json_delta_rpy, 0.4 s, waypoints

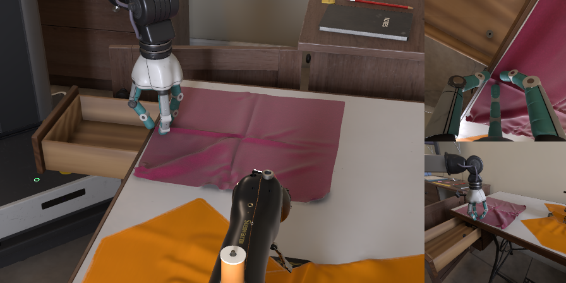R 885 22 774, 1 0 -100, 71 71 1, 22, tips 0 -19 146, 16 9 146, -16 10 146. Camera 1883 -502 1458, -71 46 -54, 54 84 0

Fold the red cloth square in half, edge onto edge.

{"arm": {"position": {"x": 0.2, "y": -0.1, "z": -0.4}, "rotation": {"roll": 0.0, "pitch": 0.1, "yaw": -0.2}, "grip": 0.09, "thumb": {"thumb_x": 0.0, "thumb_y": 4.9, "thumb_z": 0.1}, "index": {"index_x": -4.2, "index_y": -1.9, "index_z": 0.3}, "middle": {"middle_x": 4.2, "middle_y": -3.1, "middle_z": 0.5}}}
